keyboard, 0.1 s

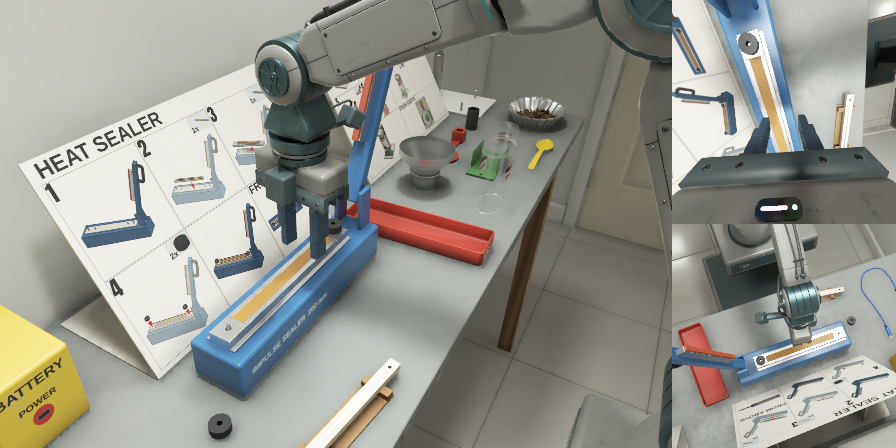R -42 407 572, 0 100 0, 77 0 -64, 40. Camera 544, 0 55 83, 100 0 0

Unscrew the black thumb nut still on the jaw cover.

> d7 f2 w19 e5
